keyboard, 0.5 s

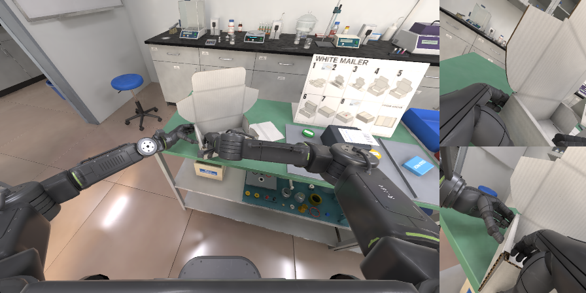R -47 442 380, -27 95 15, -21 -21 96, 55, tips 12 6 105, 18 73 105, 3 73 105, -11 73 102, -24 75 92. L -96 425 451, 96 28 8, 9 0 -100, 81, tips 13 9 102, 18 -90 104, 3 -89 105, -10 -90 102, -24 -88 86. Base. Head 0 48. Camera 1274, 0 75 67, 100 0 0

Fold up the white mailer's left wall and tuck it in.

R> x1 thumb -1 -2 0 index 1 -1 0
